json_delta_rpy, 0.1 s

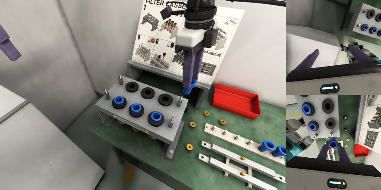R 469 -135 301, -11 -14 -98, 77 -63 0, 36. L 399 389 428, 0 0 -100, 0 -100 0, 128. Base. Head 3 49. Camera 148 4 592, 65 4 -76, 5 -100 0

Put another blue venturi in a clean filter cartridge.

{"right": {"position": {"x": 4.1, "y": 17.3, "z": -1.7}, "grip": 0.20}}
